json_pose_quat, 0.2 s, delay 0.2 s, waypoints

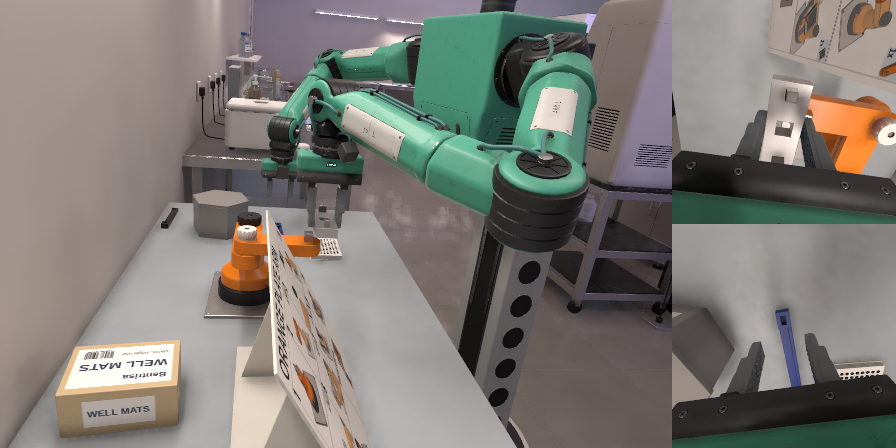R 435 -356 91, 0 1 -100, -100 8 0, 46. L 465 204 233, 0 0 -100, 99 -17 0, 37. Base. Camera 704 977 515, -30 -89 -34, -95 29 9
{"right": {"position": [0.435, -0.356, 0.091], "rotation": [0.002, -0.677, 0.736, 0.002], "gripper": 0.046}, "left": {"position": [0.465, 0.204, 0.233], "rotation": [0.000, -0.765, -0.644, -0.002], "gripper": 0.037}, "base": [0.000, 0.000, 0.000]}

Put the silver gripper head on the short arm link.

{"right": {"position": [0.435, -0.356, 0.092], "rotation": [0.002, -0.682, 0.732, 0.002]}, "left": {"position": [0.489, 0.203, 0.232], "rotation": [0.001, -0.764, -0.645, 0.002], "gripper": 0.028}, "base": [0.001, 0.000, 0.000]}
